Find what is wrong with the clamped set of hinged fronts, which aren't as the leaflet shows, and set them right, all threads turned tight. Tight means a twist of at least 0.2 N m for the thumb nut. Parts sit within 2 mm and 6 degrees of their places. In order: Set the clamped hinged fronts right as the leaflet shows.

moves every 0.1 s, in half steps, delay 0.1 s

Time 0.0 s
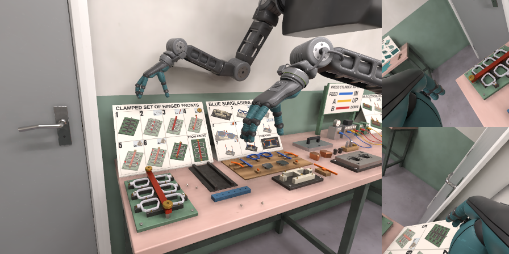C516 R463526467500600500408500461096t515488623i521606624m504606625r487607622e560498523 L548538378500600500592500539096t515512623i521394624m504394625r487393622e661502394

hold
R503490494498498502500
R506474483499496506500
R511454471497492510500
R514436460495488515500
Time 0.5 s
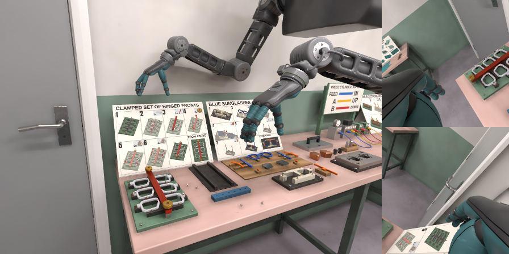C516 R464522464496600499409496459096t515488623i521606624m504606625r487607622e560498523 L548538378500600500592500539096t515512623i521394624m504394625r487393622e661502394

R517424454494486519500
R519422450494484521500
R519420448494484519500
R519418448494484519500
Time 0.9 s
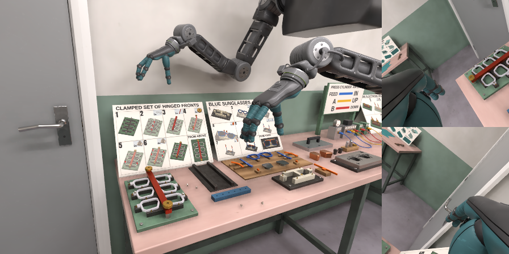C516 R467506454483598494415482450096t515488623i521606624m504606625r487607622e560498522 L548538379500600500592500539096t515512623i521394624m504394625r487393622e661502394

R517420450494486519500
R517426454494486519500
R514436462493488515500
R511450473495490511500
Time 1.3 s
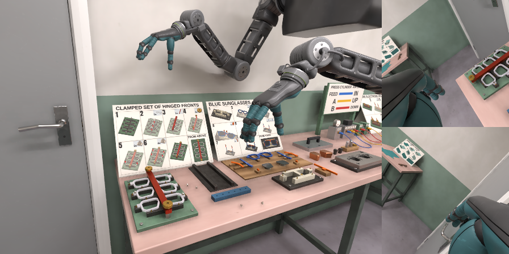C516 R470491445472595487424470443096t515488623i521606624m504606625r487607622e558498519 L548538378500600500592500539096t515512623i521394624m504394625r487393622e661502394

R506470483497494506500
R503486492
hold
hold
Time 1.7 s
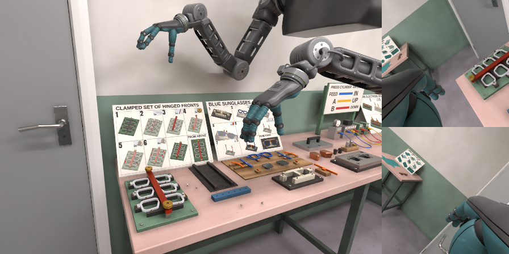C516 R471486442470594485426467441096t515488623i521606624m504606625r487607622e557497519 L548538378500600500592500539096t515512623i521394624m504394625r487393622e661502394

hold
B504500500
B513500500
B527501500
B540501499
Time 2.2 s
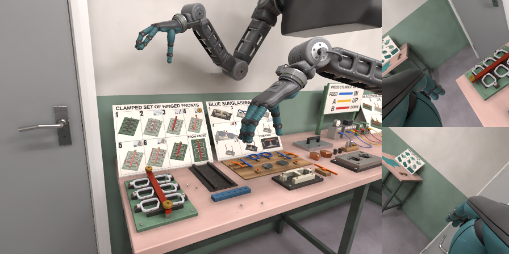C516 R465487440470594485426467442096t515488623i521606624m504606625r487607622e553497517 L543538376500600500592500539096t515512623i521394624m504394625r487393622e656502392

B552501499
B560501499
B566501500
B568501500
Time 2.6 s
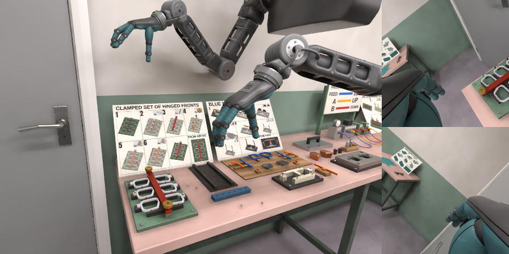C516 R446487431470594485426467442096t515488623i521606624m504606625r487607622e532497507 L523538367500600500592500539096t515512623i521394624m504394625r487393622e635502382

B567502499
B563502499
B556501499
B546501500
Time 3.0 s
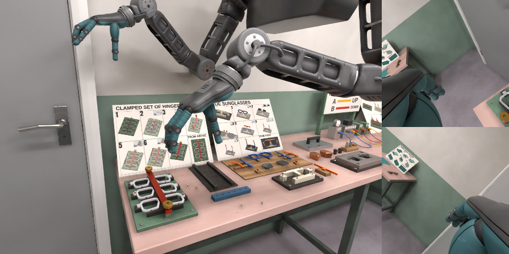C516 R419486420470594485426467442096t515488623i521606624m504606625r487607622e508497497 L496538356500600500592500538096t515512623i521394624m504394625r487393622e611502372

B534501500
B521500500
R502502502
hold
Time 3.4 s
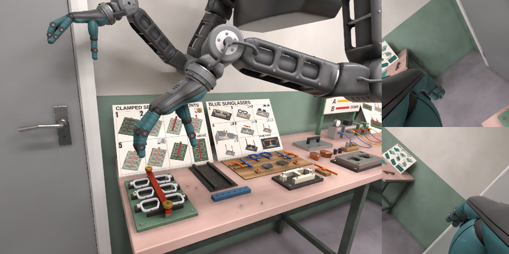C516 R412486417470594485426467442096t515488623i521606624m504606625r487607622e499497493 L489538353500600500592500538096t515512623i521394624m504394625r487393622e602502368

hold
hold
hold
hold
